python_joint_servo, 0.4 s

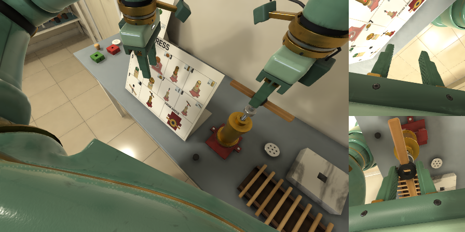R joints 116 26 -89 113 -108 111 -17, 385 -66 308, 0 0 -100, 93 -36 0, 31. L joints 97 53 -70 125 152 -135 -134, 381 219 292, 0 0 -100, -98 -21 0, 44. Torso joints 328. Base. Camera 131 28 548, 46 21 -86, 42 -91 0
right.servo_j([2.020, 0.452, -1.562, 1.976, -1.883, 1.944, -0.302])
right.gripper.move(0.031)
left.servo_j([1.690, 0.923, -1.222, 2.182, 2.648, -2.356, -2.340])
left.gripper.move(0.044)
torso.move(0.328)
base.move(0.000, 0.000, 0.000)

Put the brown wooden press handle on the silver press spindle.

right.servo_j([2.002, 0.458, -1.569, 1.995, -1.896, 1.929, -0.285])
right.gripper.move(0.000)
